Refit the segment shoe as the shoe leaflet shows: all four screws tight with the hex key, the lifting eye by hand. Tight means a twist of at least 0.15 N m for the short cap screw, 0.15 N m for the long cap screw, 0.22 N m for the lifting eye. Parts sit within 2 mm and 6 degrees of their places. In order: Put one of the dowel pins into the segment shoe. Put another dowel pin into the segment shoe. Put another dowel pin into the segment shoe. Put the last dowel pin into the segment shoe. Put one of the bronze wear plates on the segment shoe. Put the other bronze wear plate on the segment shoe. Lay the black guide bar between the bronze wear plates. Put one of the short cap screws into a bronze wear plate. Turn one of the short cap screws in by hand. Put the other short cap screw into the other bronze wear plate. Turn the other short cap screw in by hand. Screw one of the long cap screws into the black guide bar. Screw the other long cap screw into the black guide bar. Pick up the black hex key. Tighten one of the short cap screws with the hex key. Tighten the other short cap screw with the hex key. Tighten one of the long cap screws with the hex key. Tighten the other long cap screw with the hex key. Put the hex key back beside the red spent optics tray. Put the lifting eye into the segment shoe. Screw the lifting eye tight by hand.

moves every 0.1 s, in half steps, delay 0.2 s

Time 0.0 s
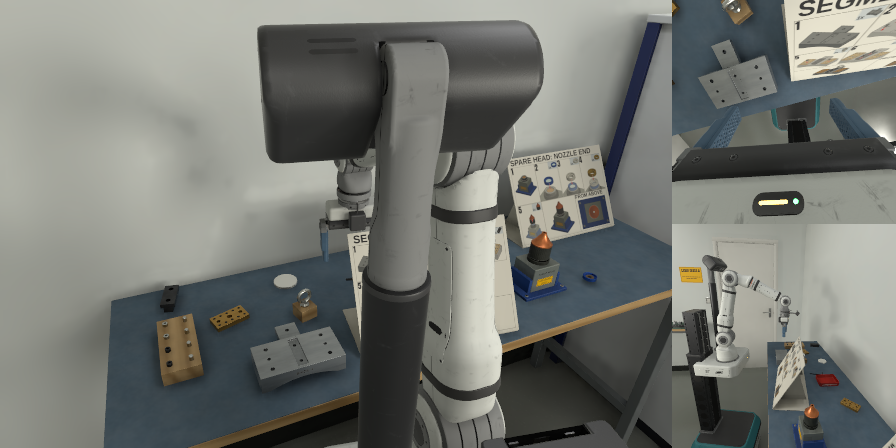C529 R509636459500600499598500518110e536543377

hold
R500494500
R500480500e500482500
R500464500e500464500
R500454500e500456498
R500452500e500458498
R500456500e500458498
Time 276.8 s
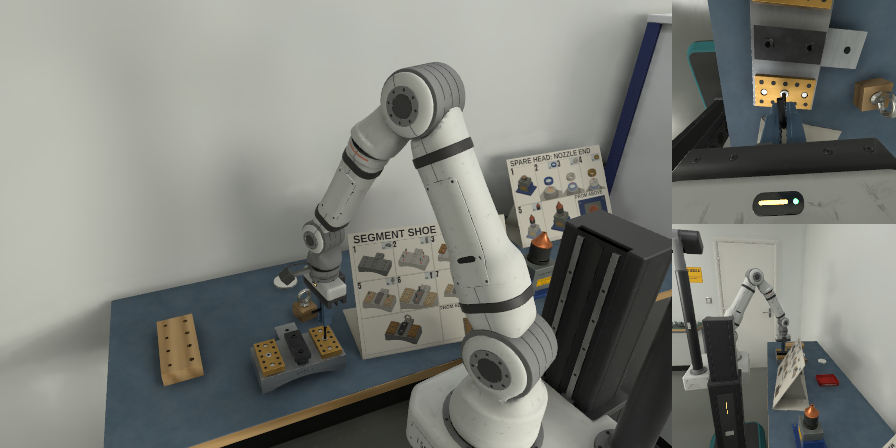C529 R493676452500600500448500586006e530540414

hold
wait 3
R500500498
R498502498
R498502498500504500500
R498504498498508500500
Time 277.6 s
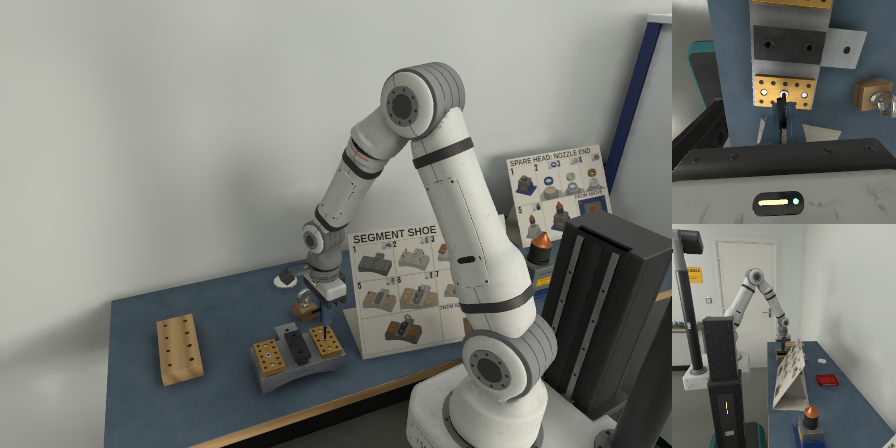C529 R493676452500600500448500586006e530540414

R500504498498498500500
R500502498498484500500
R500502498
R500502498498504500500
hold
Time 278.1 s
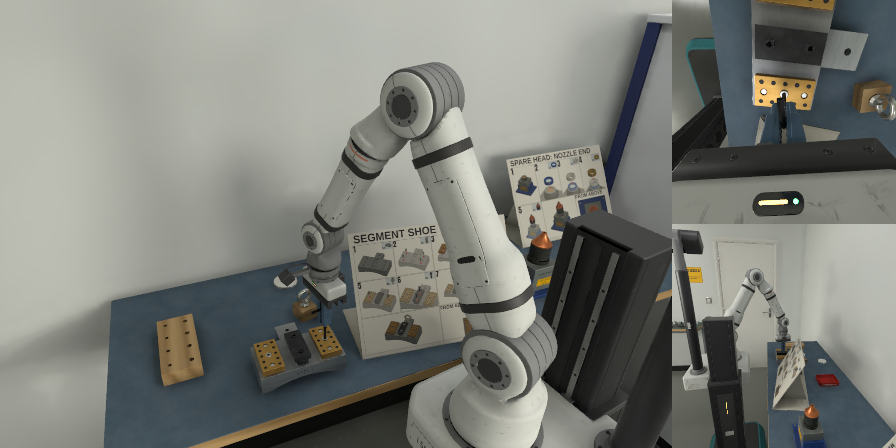C529 R493676452501600500445500584006e530540414

R500504498
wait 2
R502504500500502500500
R502502500500508500500
R502502502
R500500502500492500500
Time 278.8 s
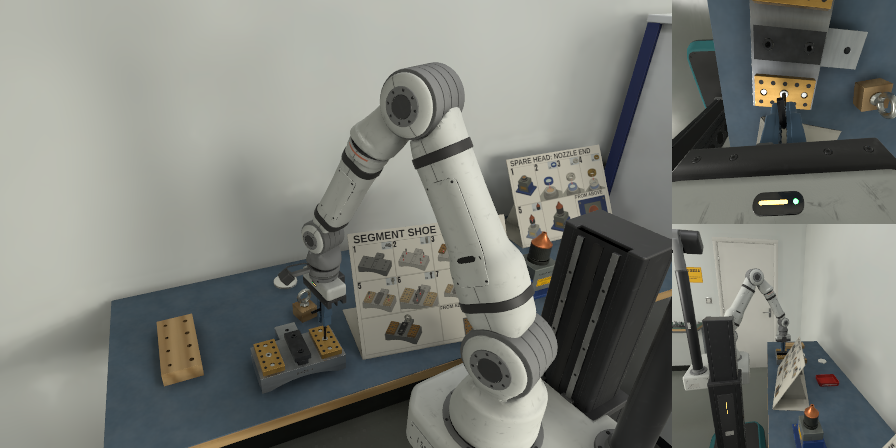C529 R493676452500600500448500586006e530541414

R498502500500486500500
R496502498500502500500
R496502496500512500500
R498502494500498500500
R500504494498488502500
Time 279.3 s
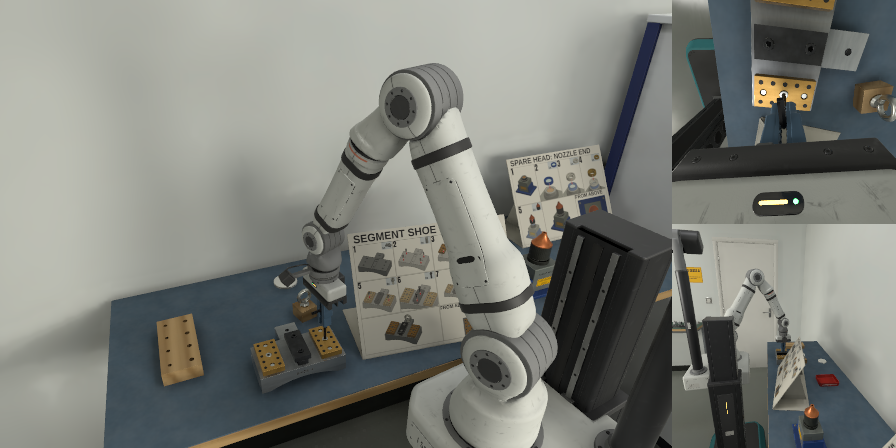C529 R493677452501600500448500585006e530541415

R504502496498502502500
R504502498498512502500
R504502500498498500500
R502502502498486498500
R500504500498496498500
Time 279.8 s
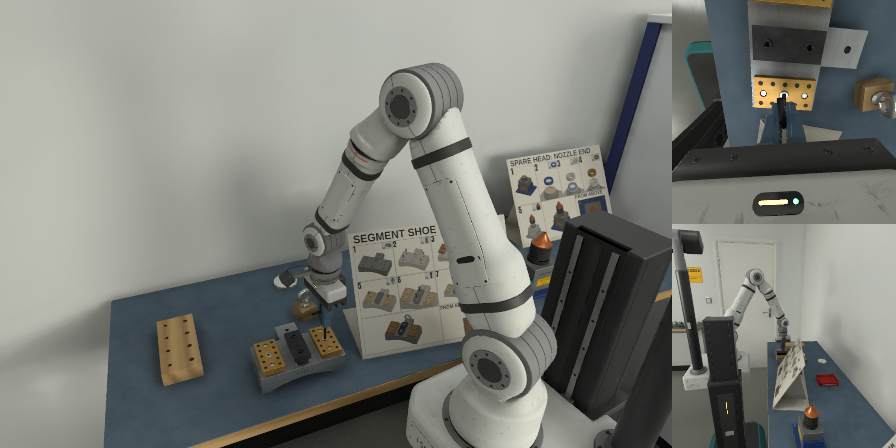C529 R493677452500600501450499586006e530541415

R500502498500506498500
R500502498500506500500
hold
hold
R500502498498544500500
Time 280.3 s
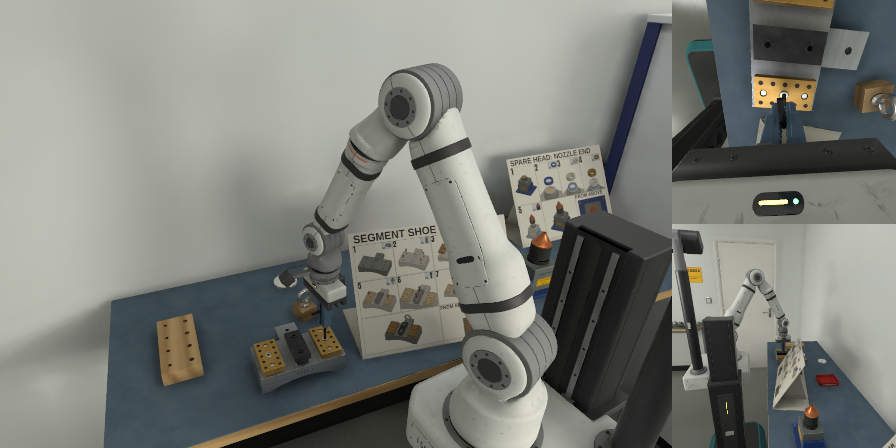C529 R493677452500600500448500585006e530541415

R500502498498586500500
R500502498498602500500
R500502498498604500500
R500502498498604500500
R500502498500604500500
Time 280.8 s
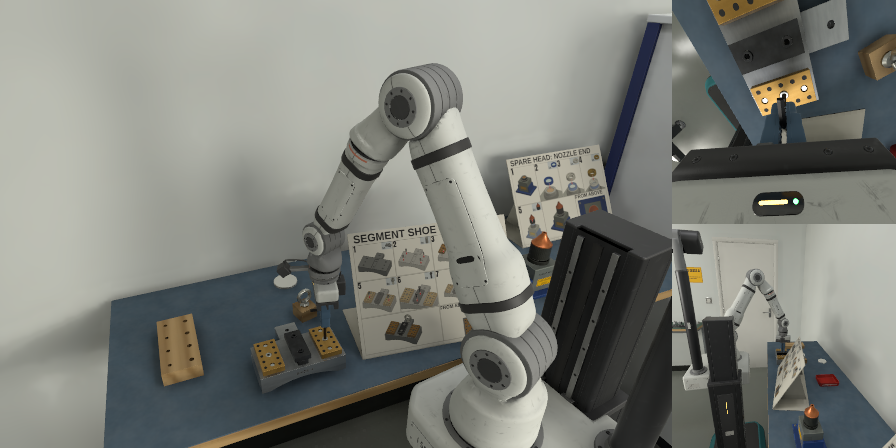C529 R493677452500600500486500599006e530541415

R500502498500604500500
R500502498498604502500
R500502500498604502500
R500502498498604500500
R500502498498604500500
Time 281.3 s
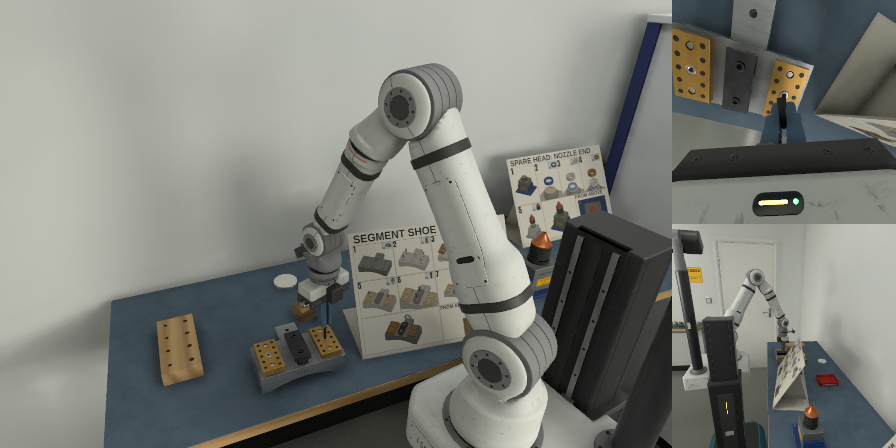C529 R493677452500600500580500560006e530541415

R500502498498604502500
R500502498498604502500
R500502498498604500500
R500502498498602500500
R500502498500602500500
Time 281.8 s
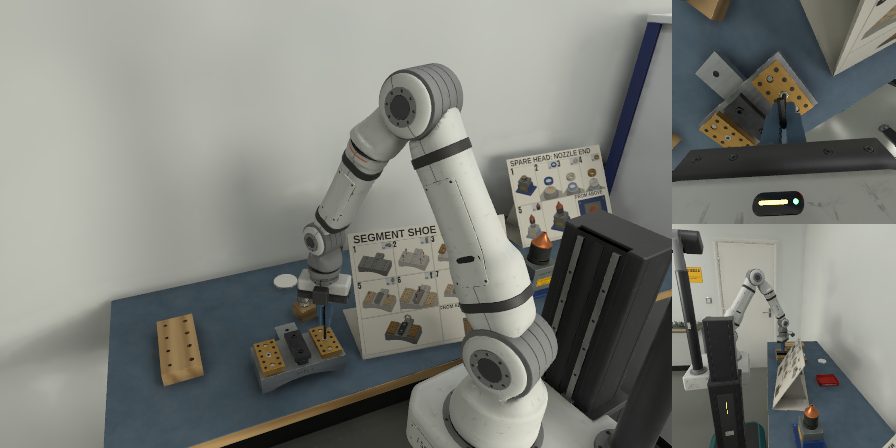C529 R493677452500600500595500468006e530541415

R500502498500604500500
R500502500498604500500
R502502500498604502500
R502502498500604502500
R500502498500604500500
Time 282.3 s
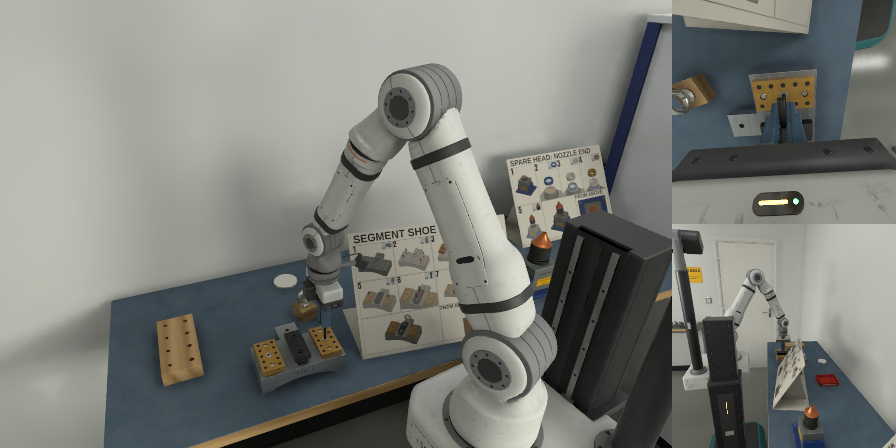C529 R493677452500600500528500404006e530541415

R500502498498596500500
R500502498498560500500
hold
hold
hold
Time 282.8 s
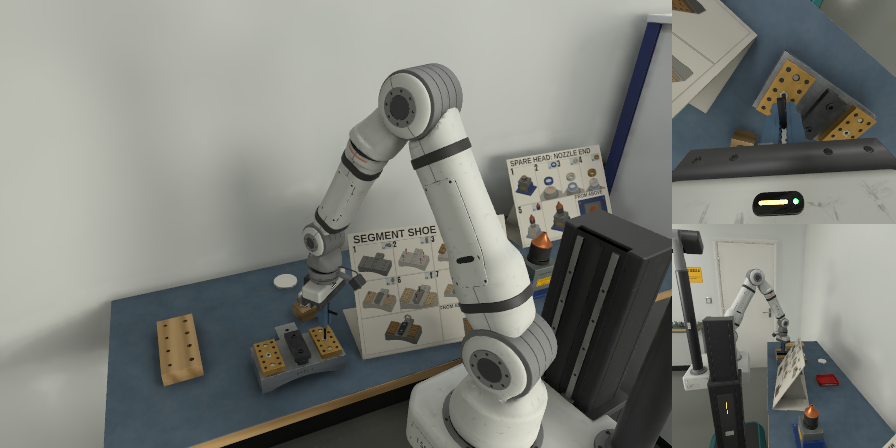C529 R493677452500600501448500415006e530541415

R502494498
R502488500498494500500
R502488500500458500500
R500496500500418498500
R498500500500400498500
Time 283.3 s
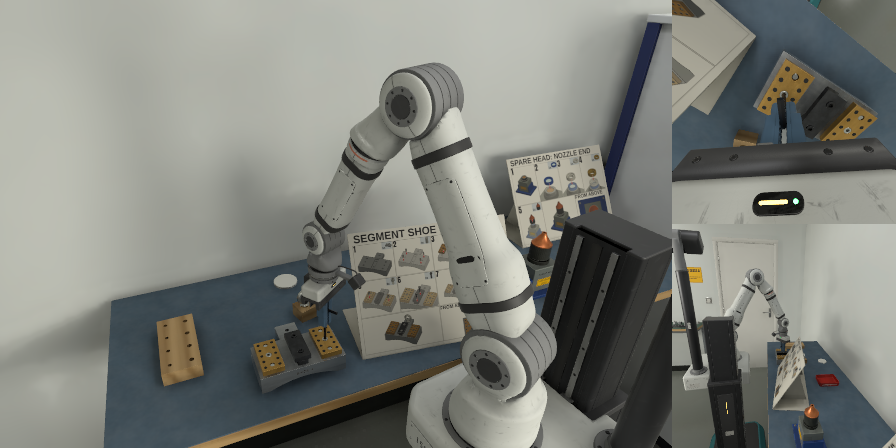C529 R493676452500600500448500415006e530540414

R498500500500398500500
R500498500500398500500
R502498500500398500500
R500500500500398500500
R500500500500398500500
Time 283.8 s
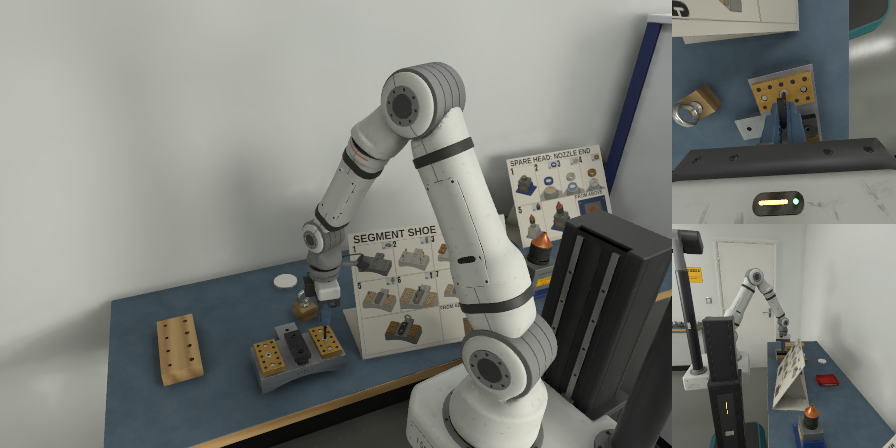C529 R493676452500600500522500403006e531540414

R500500500500398500500
R500500500500398500500
R500500500500398500500
R500500500500396498500
R500500500502396498500
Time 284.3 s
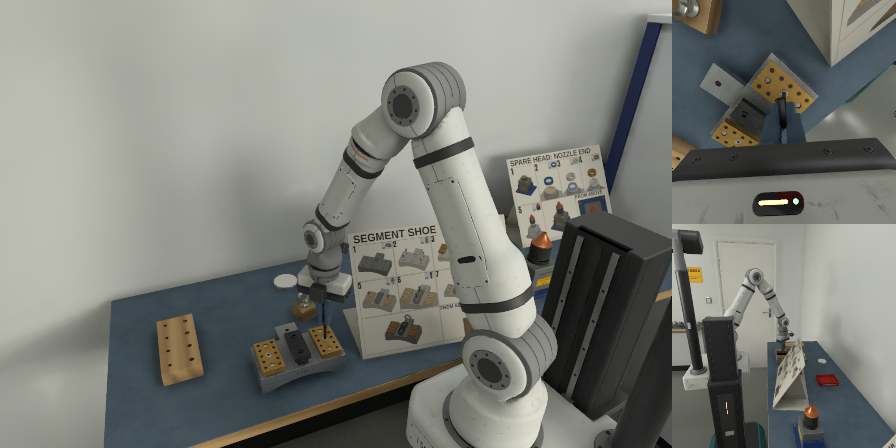C529 R493676452500600500596500471006e531540414

R500500500502398500500
R500498500500398500500
R500498500500398500500
R500500500500398500500
R500500500500398498500
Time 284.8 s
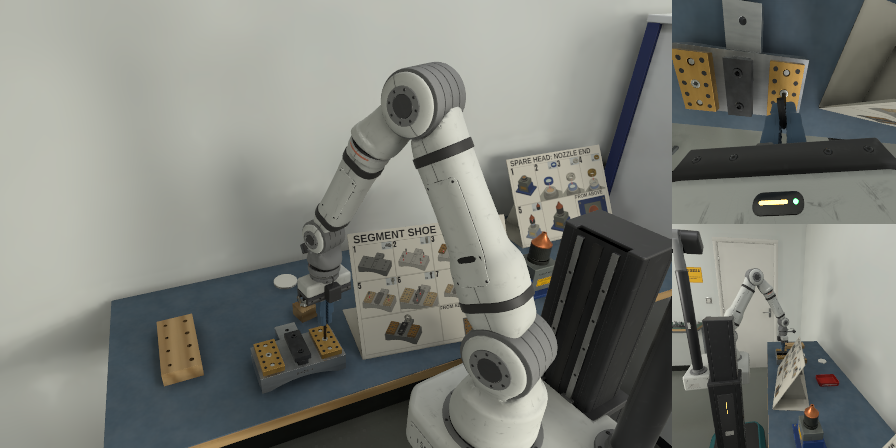C529 R493676451500600500584500555006e531540414

R500500500500398498500
R500500500500398500500
R500500500500396500500
R500498500502404500500
R500500500502440500500
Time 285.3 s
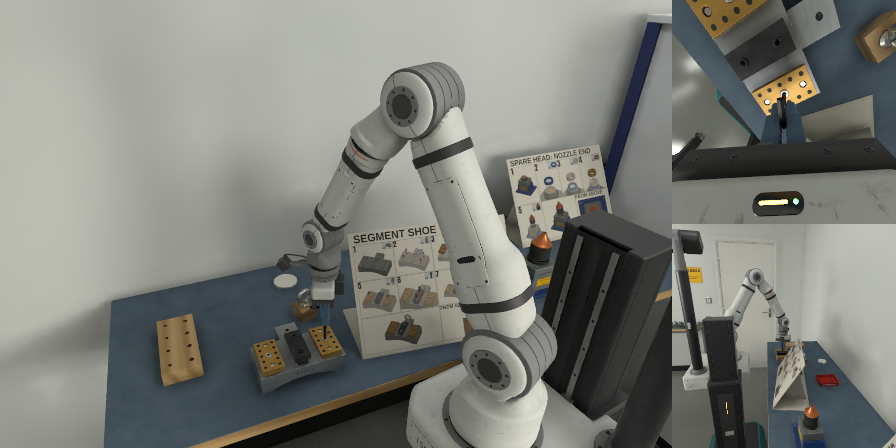C529 R493676451500600500493501600006e530540414

hold
hold
R500498500500500500500
hold
R500500500
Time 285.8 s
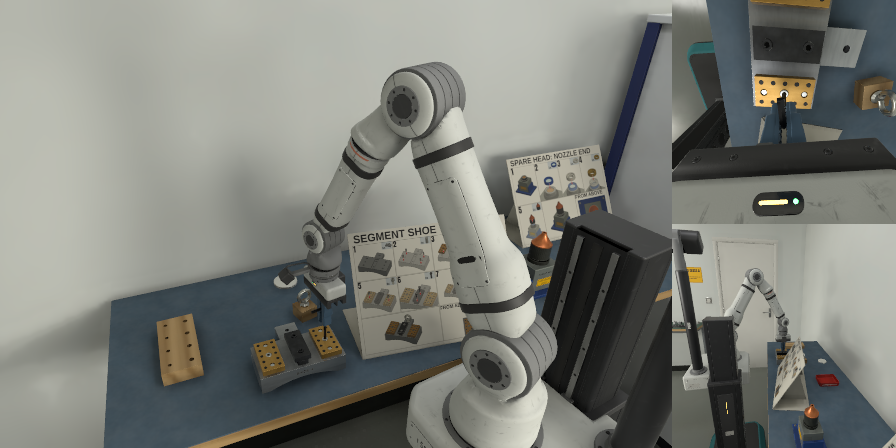C529 R493676452500600500450500586006e530540414

R500506500498500500500
R500508500
R500506500
R500500500
hold
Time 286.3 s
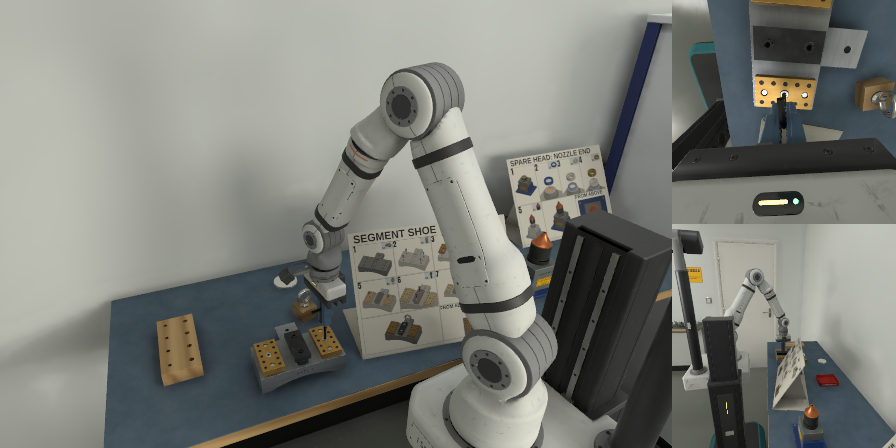C529 R493676452500600499449501586006e530541415

hold
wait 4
R498502500
R498502500500504500500
R498502500500508500500
R498502498500502502500
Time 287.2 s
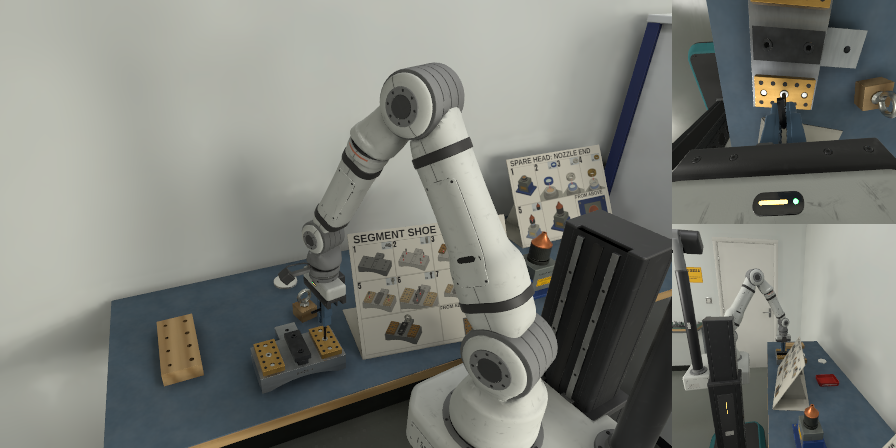C529 R493676452500600500449500586006e530541415

R500502498500488502500
R500502498500486500500
R500502500500498500500
R500502500498506500500
hold
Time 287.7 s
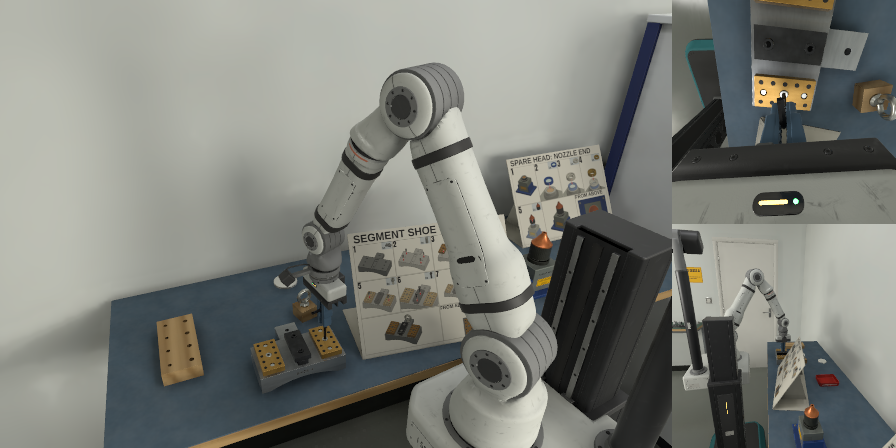C529 R493677452500600501447500585006e530541414

R500502498500502500500
R500500498
hold
hold
R500502500
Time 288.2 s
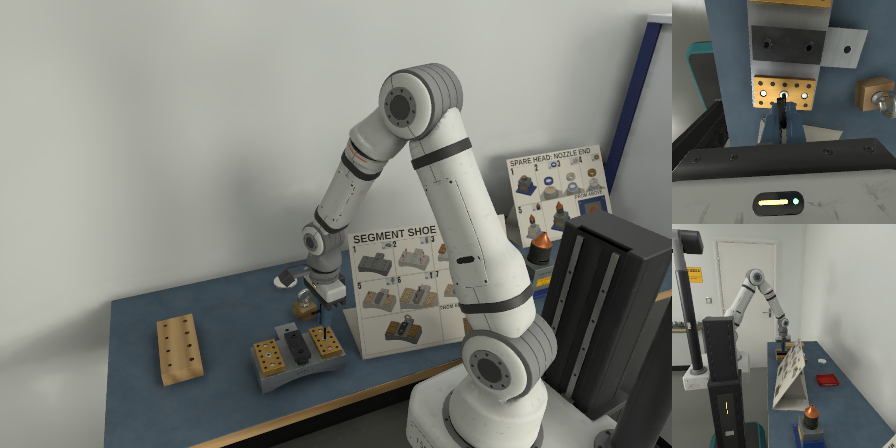C529 R493677452500600500449500586006e530541415

R500504500498508500500
R500504498498542500500
R500502498500580500500
R500502498500598500500
R500502500498602502500
R500502500498604502500
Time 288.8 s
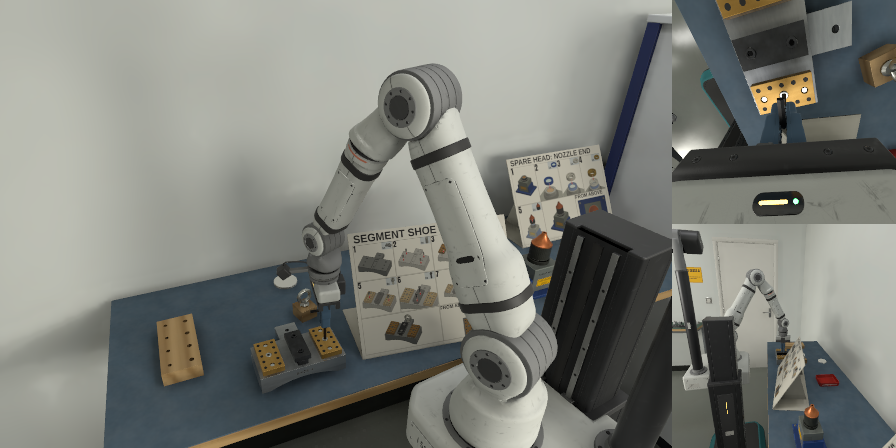C529 R493677452500600500478500598006e530541415

R500502498500604500500
R498502498500602500500
R500502500498602502500
R500500500498602502500
R500500500500604500500
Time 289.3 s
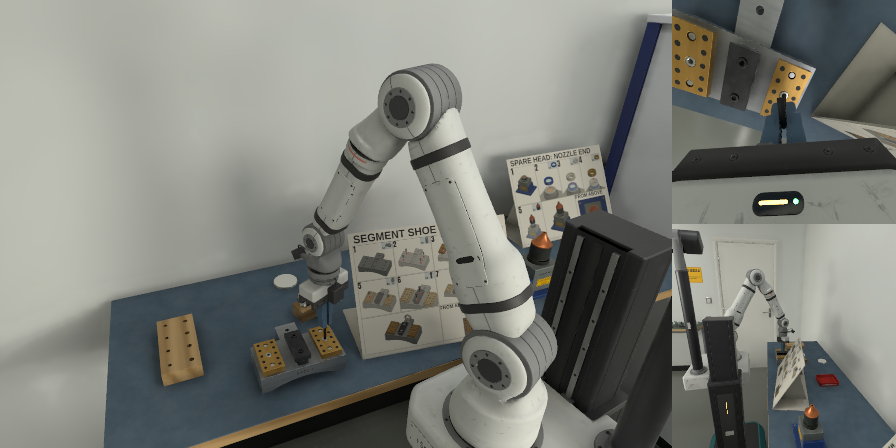C529 R493677452500600501567499574006e530541415

R500500500500604500500
R500500500500602502500
R500500500498602502500
R500500500498602500500
R500500500500602500500
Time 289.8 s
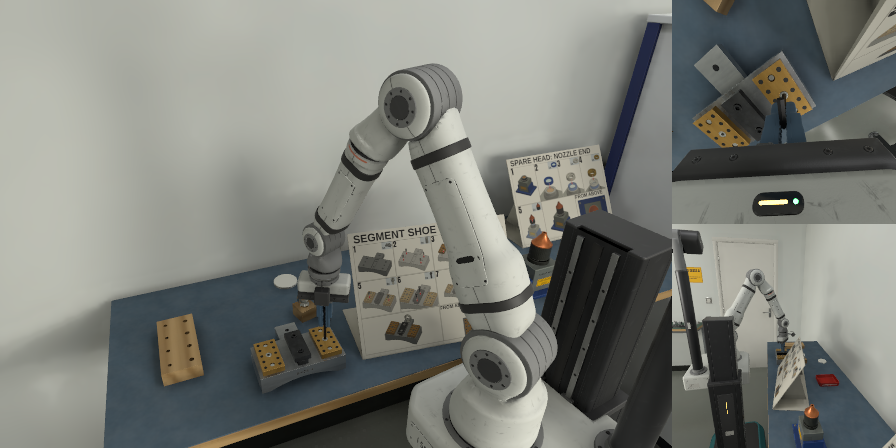C529 R493677452500600500597500477006e530541415

R500500500500602500500
R500500500500602500500
R500500500500602500500
R500500500500602500500
R500500500500602502500
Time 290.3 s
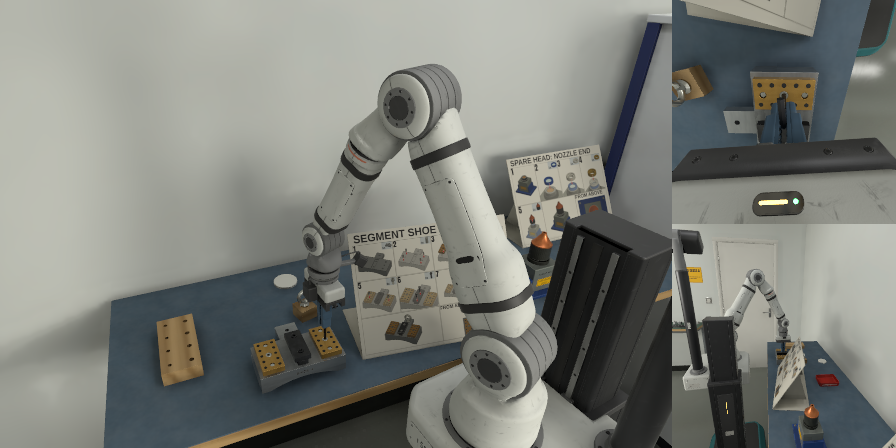C529 R493678452500600500537500407006e529541415

R500500498500602502500
R500500498500596500500
R500500498498560500500
hold
hold
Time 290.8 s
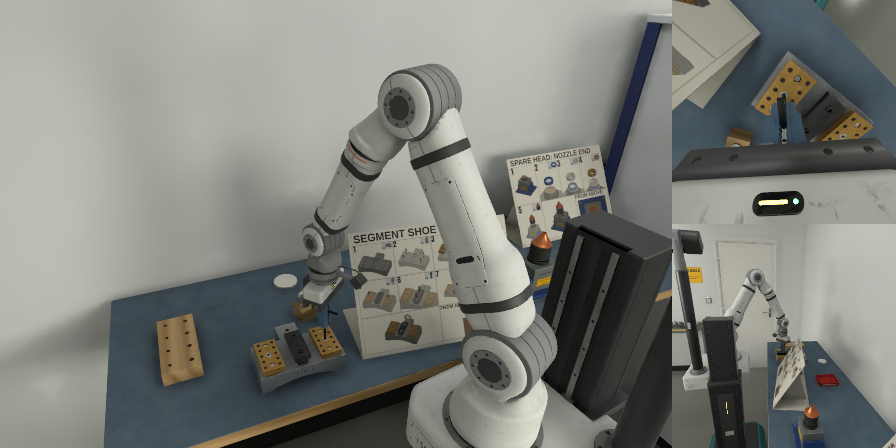C529 R493678452500600501450501413006e529541415

hold
R500492498
R500486498500494500500
R500488498500458500500
R500496500500418500500
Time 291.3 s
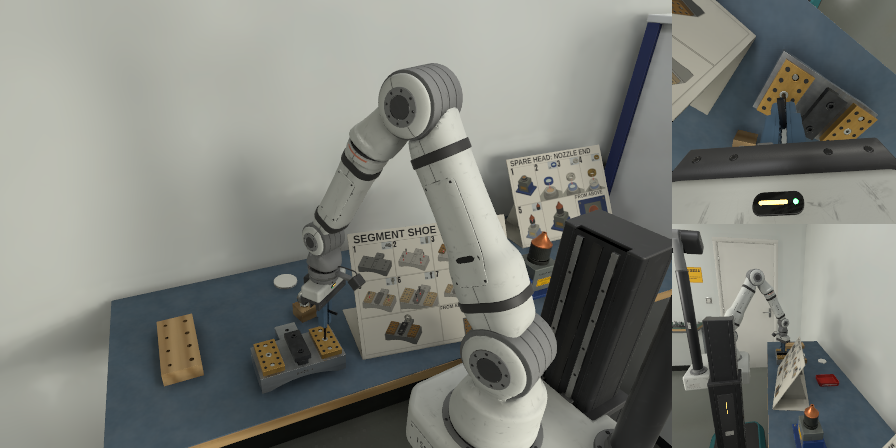C529 R493677452500600500447500415006e530541415

R500500502500402498500
R500500500500398498500
R500500500500398500500
R500500500500398500500
R500500500500398500500
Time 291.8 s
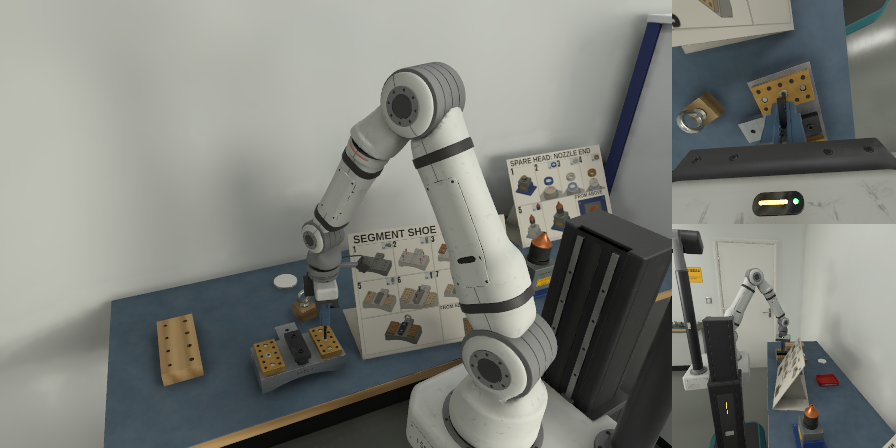C529 R493676451500600500523500403006e530540414

R500500500500398500500
R500498500500398500500
R500498500500398498500
R500500500500398498500
R500500500500398500500
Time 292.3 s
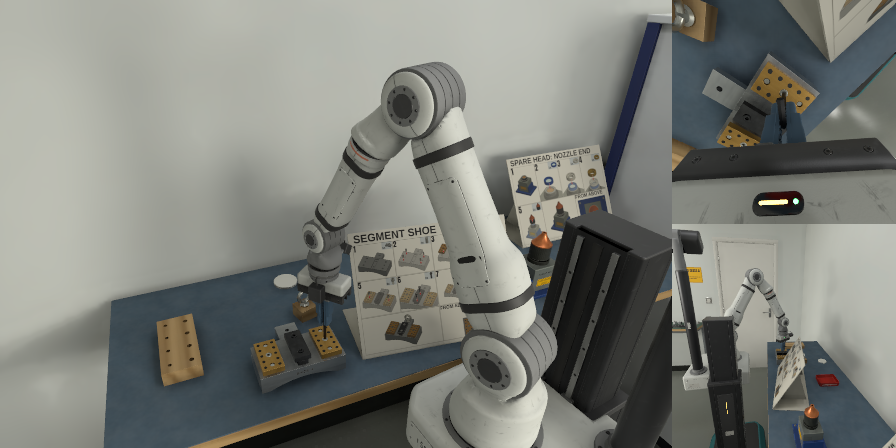C529 R493676451500600500593500463006e531540414

R500500500500396500500
R500500500500396500500
R500500500500398500500
R500500500502398500500
R500500500502398500500
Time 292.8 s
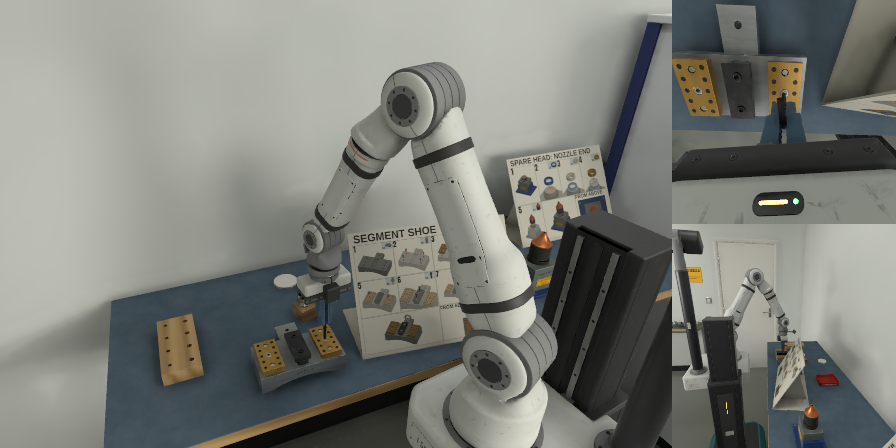C529 R493676451500600500583500556006e530540414

R500498500500398500500
R500498500500398498500
R500500500500398498500
R500500500500396500500
R500500500500404500500
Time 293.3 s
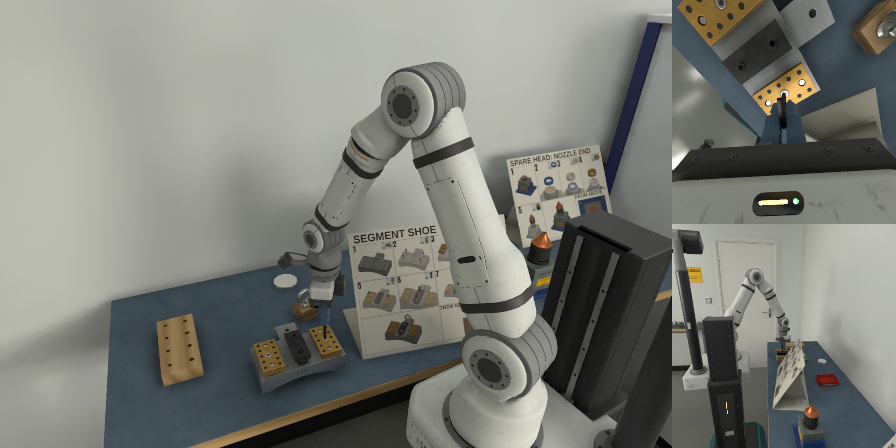C529 R493676451500600500502500600006e531540414

R500500500502440500500
R500500500
hold
hold
R500500500498500500500
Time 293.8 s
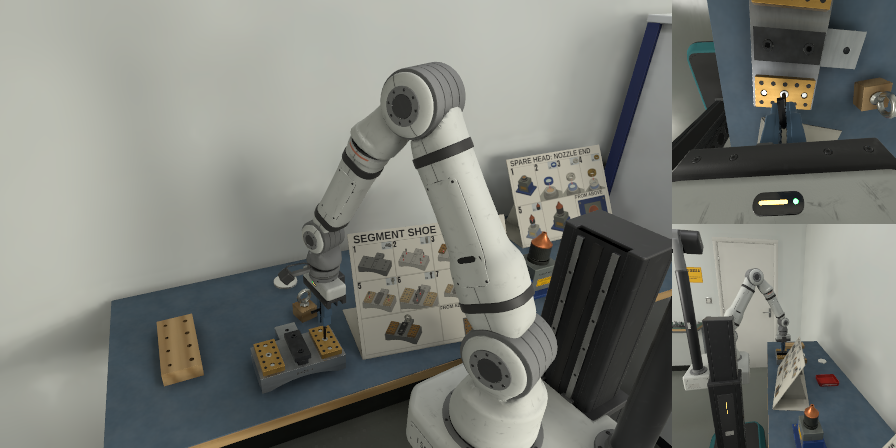C529 R493676451500600500449500586006e530540414

R500500500
R500504502
R502506500
R500506500
hold
R500504500
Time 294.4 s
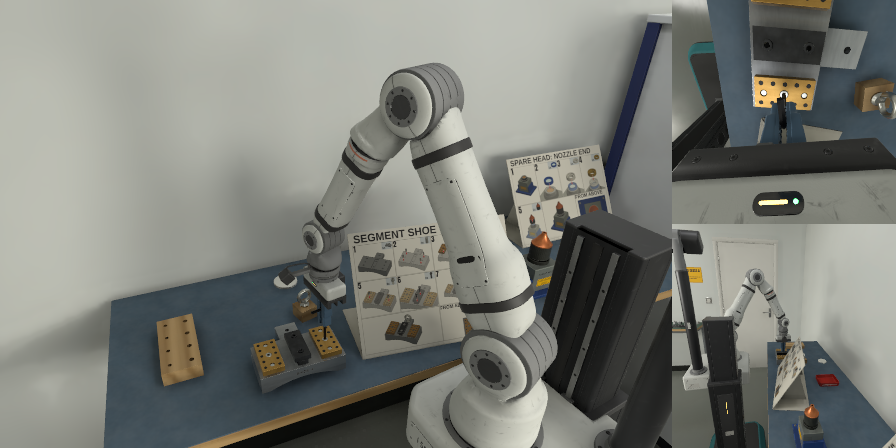C529 R493677452500600500449500586006e530541415

R500504500
R500504498500518500500
R500502498500552500500
R500502500500584502500
R500502500498602502500
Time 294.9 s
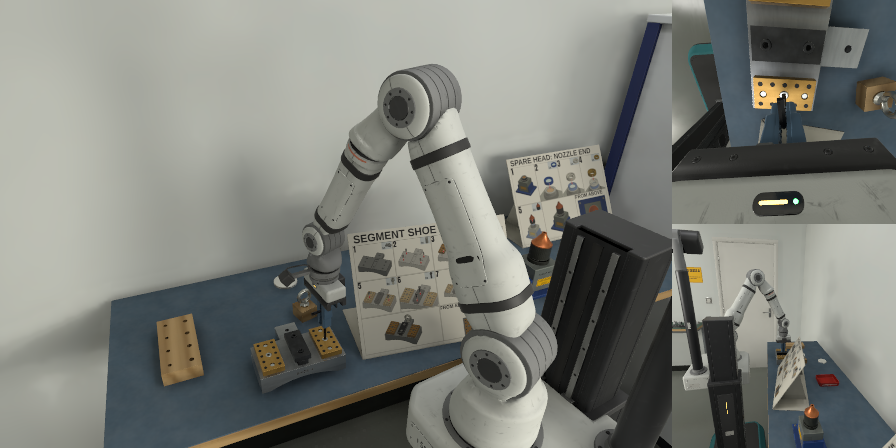C529 R493678452500600500453500588006e529541415

R500500500498608500500
R500500500498610500500
R500500500500612500500
R500500500500612502500
R500500500500610500500
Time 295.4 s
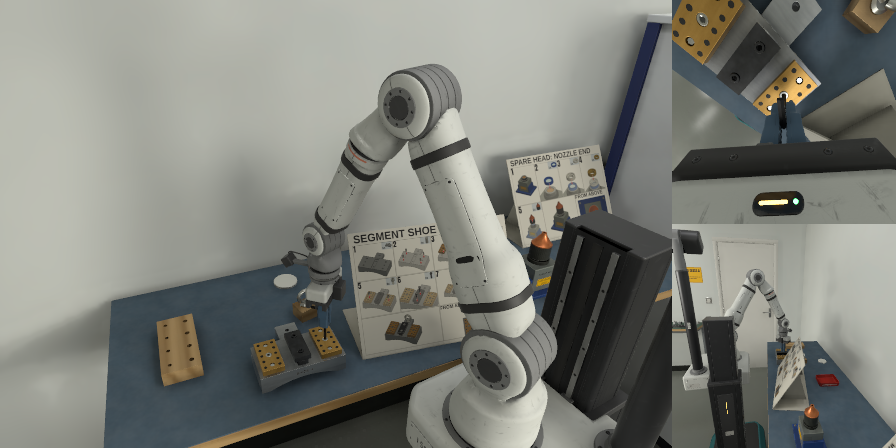C529 R493678452500600500532500595006e530541415

R500500500500610500500
R500500500500612500500
R500500500500612502500
R500500500500610502500
R500500500500610500500
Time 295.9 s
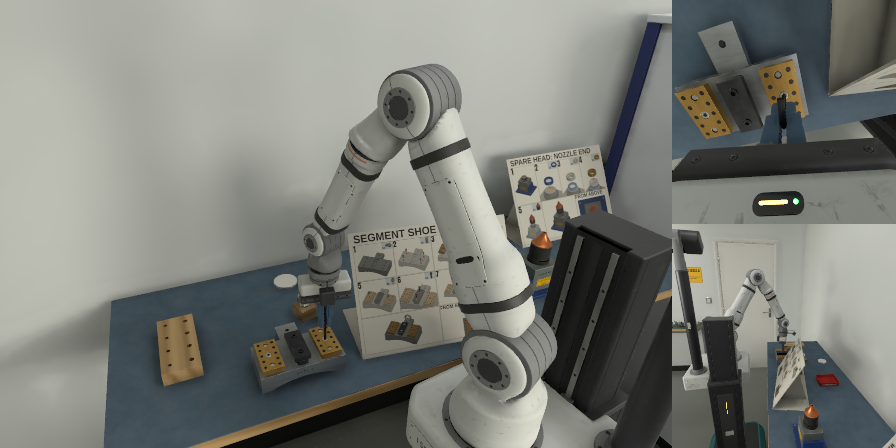C529 R493678452500600500598500520006e530541415

R500500502500612500500
R502500502500612502500
R502500500500610502500
R502500500500610500500
R500500500500610498500
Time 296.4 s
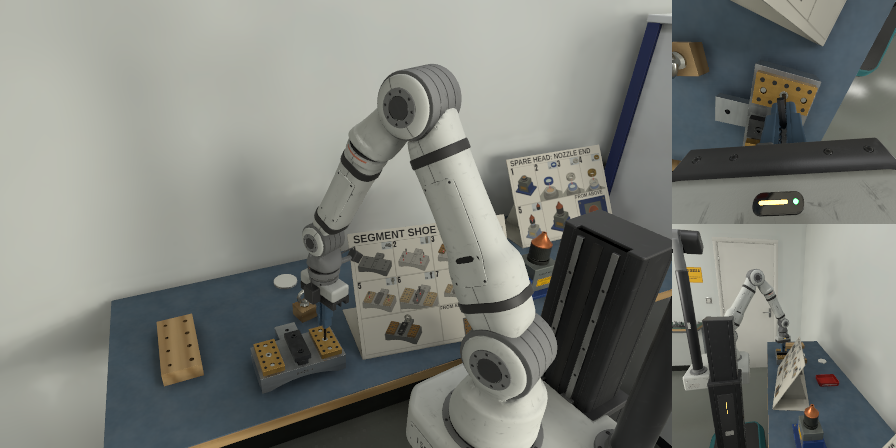C529 R493678452500600500567500425006e530541415

R502500500500612500500
R502500500500592500500
R502500500500556500500
R502500500500530498500
R502500500500522498500
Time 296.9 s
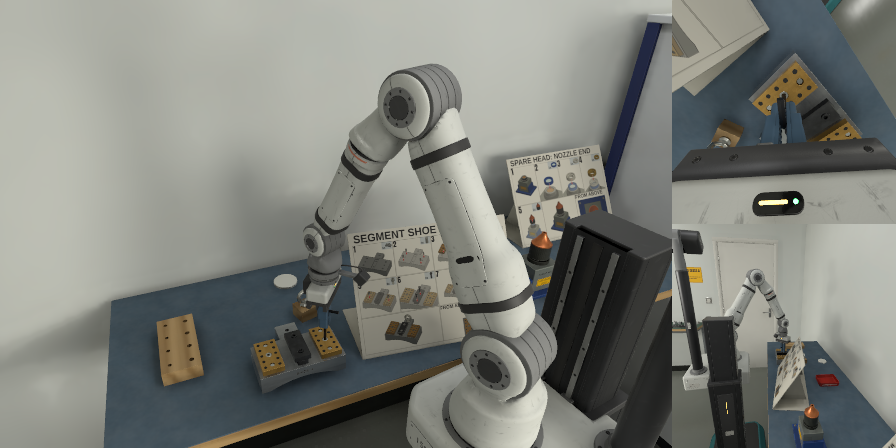C529 R493678452500600501471500404006e530541415

R502500500500516500500
R502500500500508500500
hold
hold
R502492500
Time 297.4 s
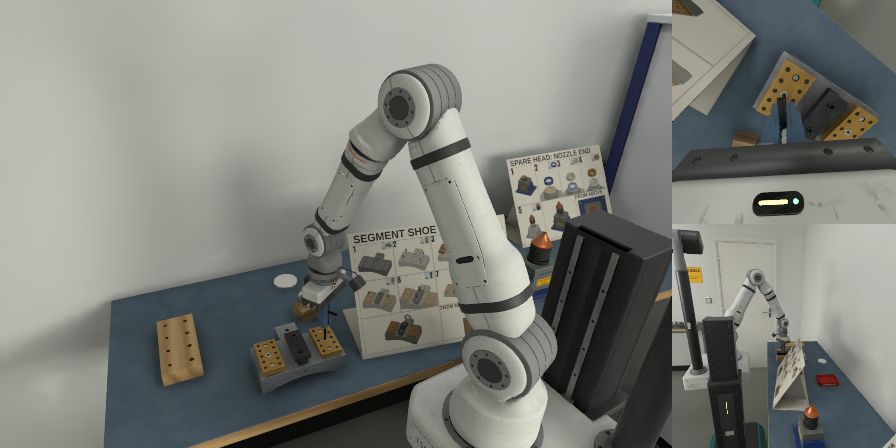C529 R493678452500600501447500415006e530541415

R502486500500494498500
R502486500500460498500
R502494500500422498500
R498500500500406500500
R498500500500404500500
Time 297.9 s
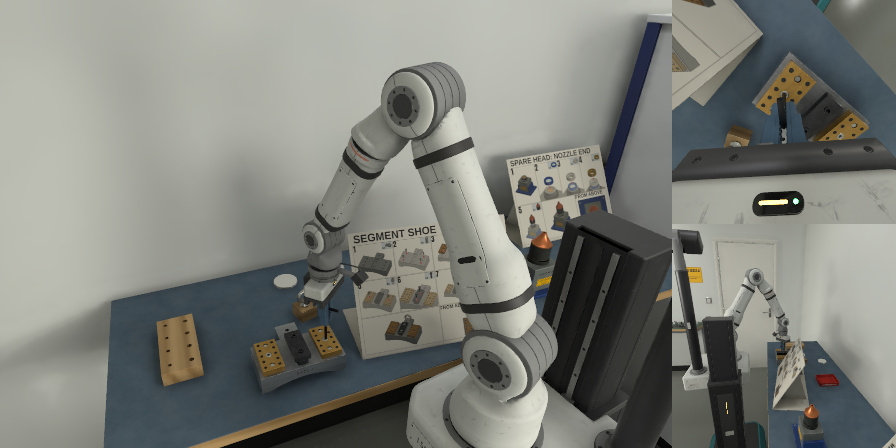C529 R494676452500600500466501406006e530540414

R500498500500402500500
R500498500500410500500
R500500500500444500500
R500500500500480500500
hold
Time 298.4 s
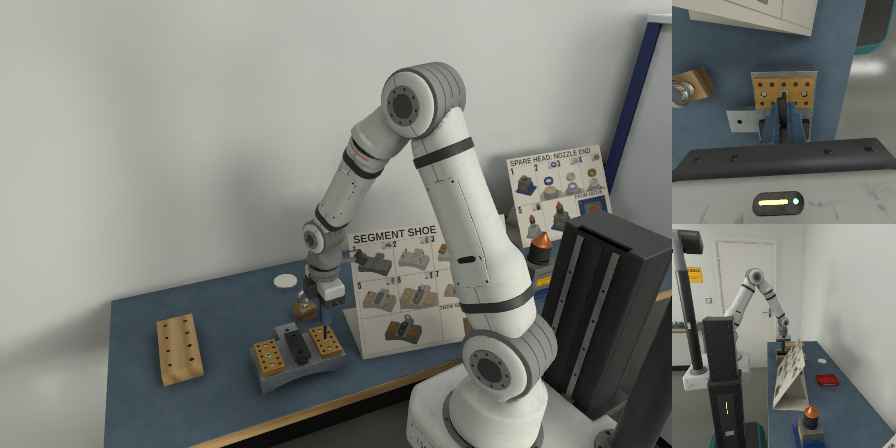C529 R493676452500600500548500412006e531540414

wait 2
R500502500
R498506500
R498508500
R500506500
R500504500
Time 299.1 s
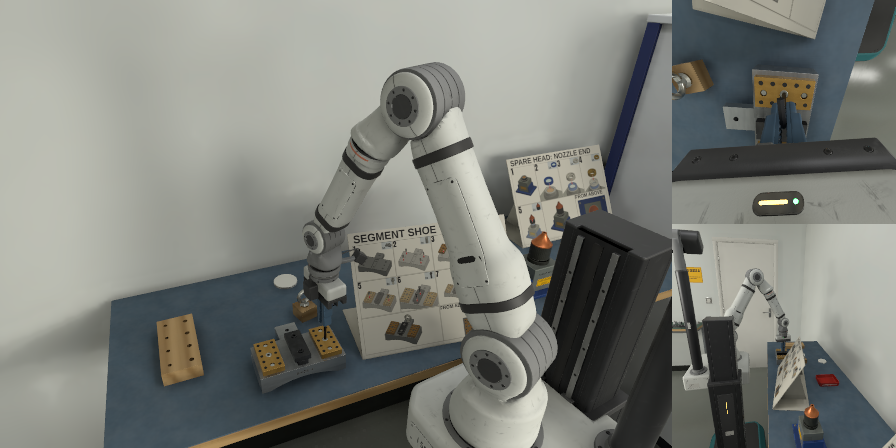C529 R493676452500600500551500414006e530541415

R500502500
R500504500
R500504500500506500500
R500502500500516500500
R500502500500524500500
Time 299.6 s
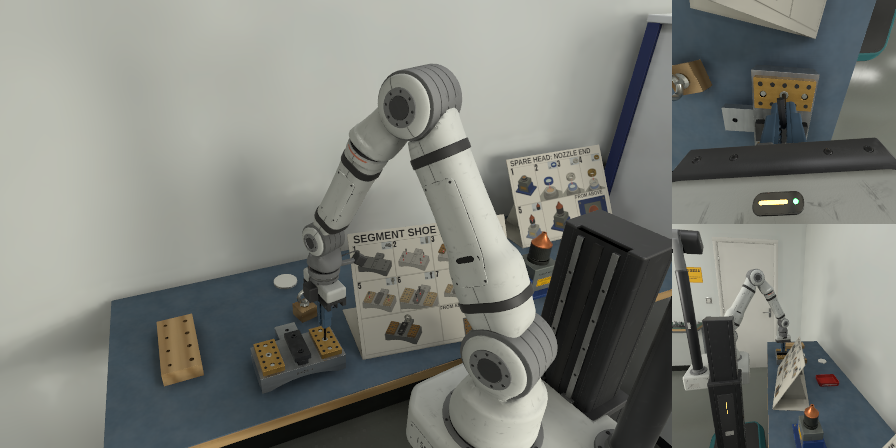C529 R493678452500600500551500414006e529541415

R500502500500528500500
R500502500500528500500
R500502500500528500500
R500502500500530500500
R500502500500530500500
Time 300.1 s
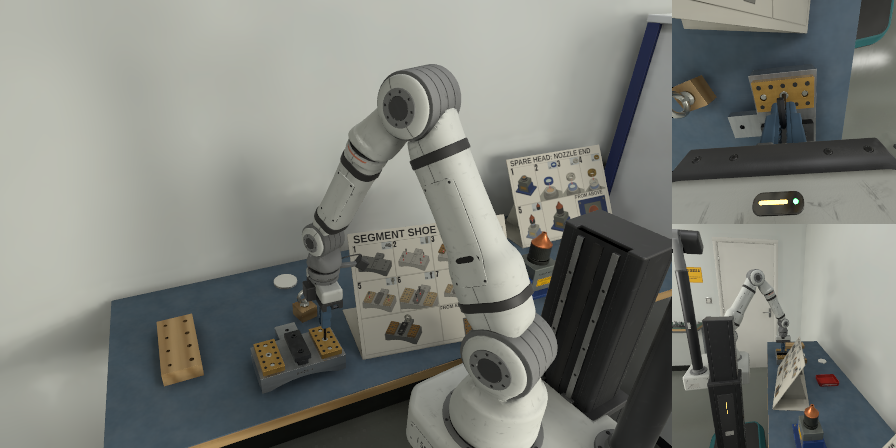C529 R493678452500600500533500406006e529541415

R500502500500524500500
hold
hold
R500502500502488502500
R500500500502474502500
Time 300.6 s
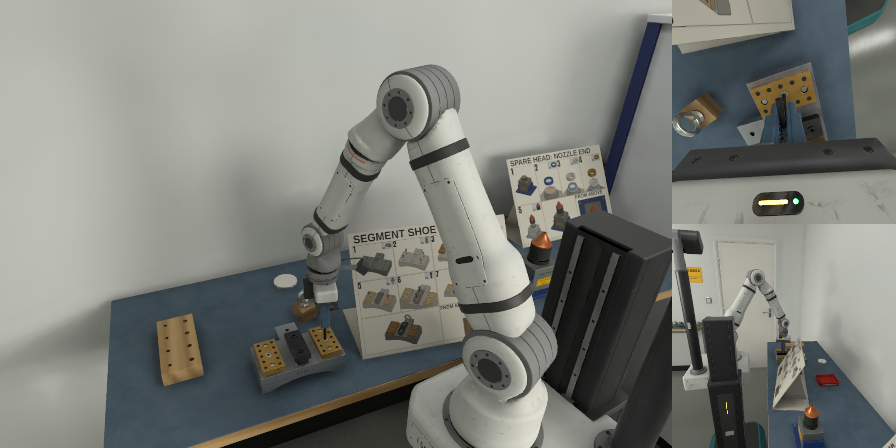C529 R493678452501600500514499401006e529541416

R500490500500480500500
R500476500500492500500
R500466500
R498464496500500500500
R488472490
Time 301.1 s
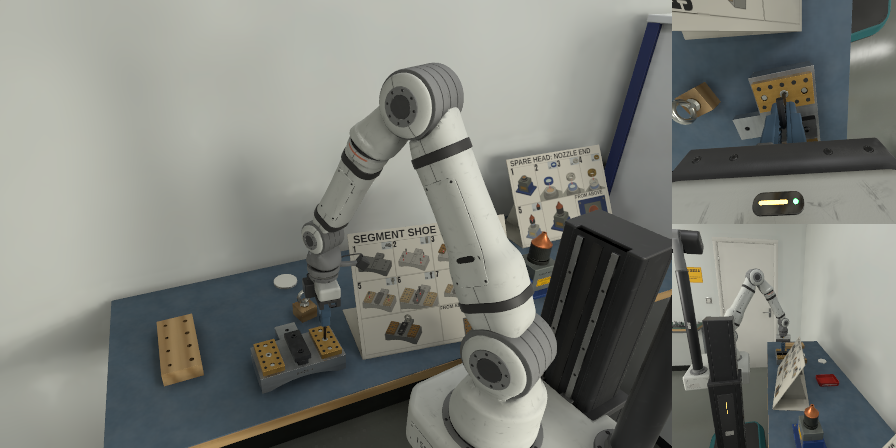C529 R493676452500600500526500404006e531540414

R479486479
R469498467
R461502461
R459504458
R463504463
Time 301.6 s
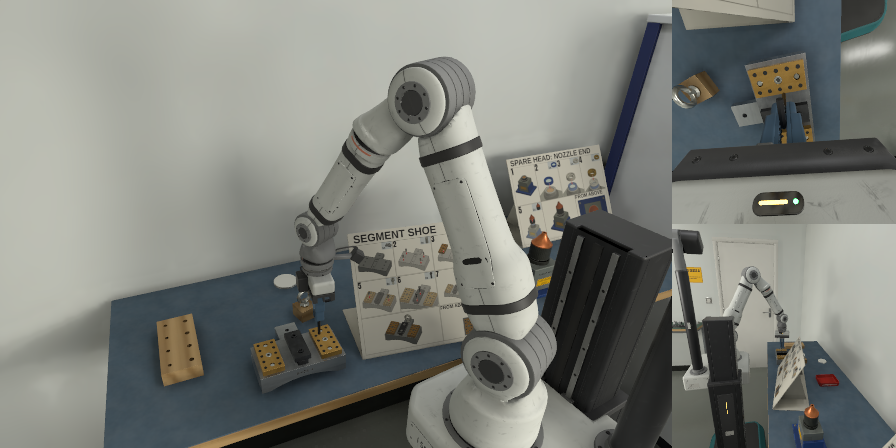C529 R490670448500600500526500404006e532538409

R471502471
R481502481498494502500
R490500492498460500500
R498500498500424500500
R500500500500402500500
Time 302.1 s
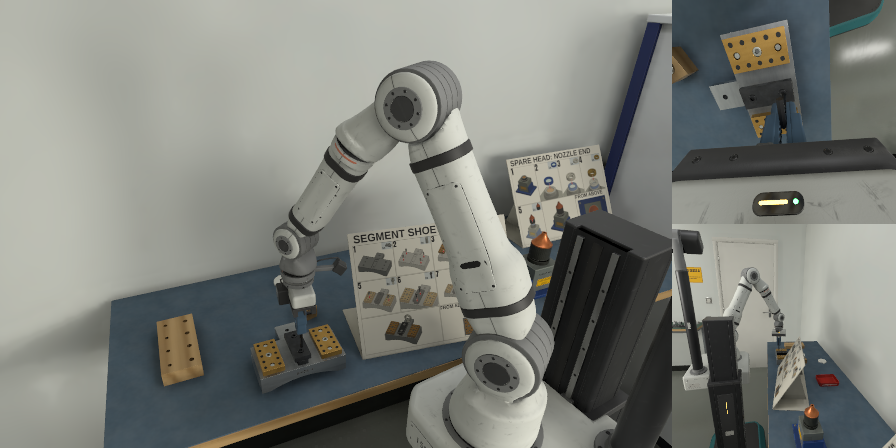C529 R480671439500600500528500404006e527539406

R500500500500394500500
R500500500500390500500
R500500500498390500500
R500498500498390500500
R500500500500390500500
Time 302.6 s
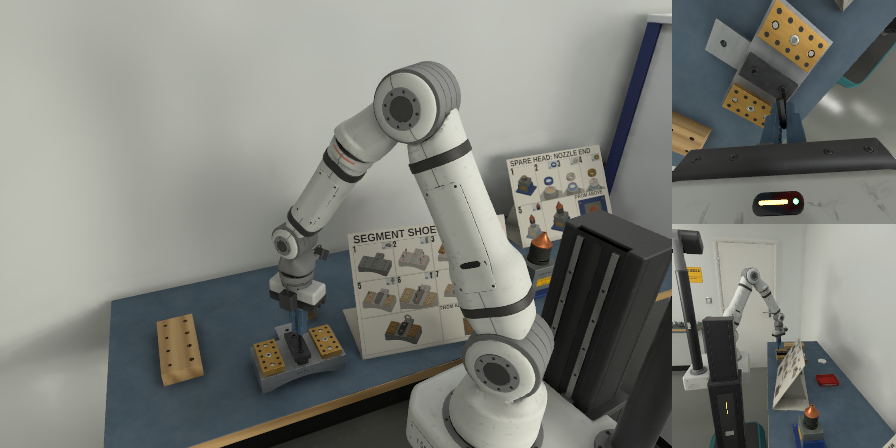C529 R480671438500600500587500452006e527539406

R500500500500388500500
R502500500500388500500
R502500500500390500500
R500500500500390500500
R500500500500388500500
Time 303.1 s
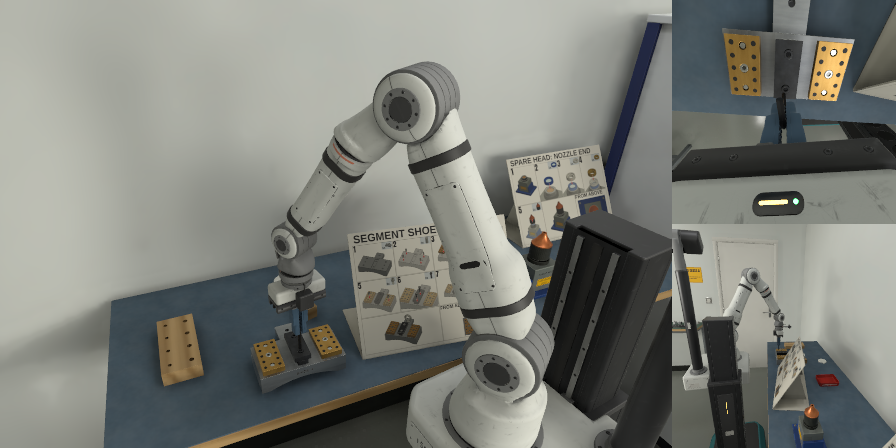C529 R480671438501600499586500551006e527539406

R500500500500388500500
R500498500500390500500
R500498500500390500500
R500500500500388500500
R500500500500388500500
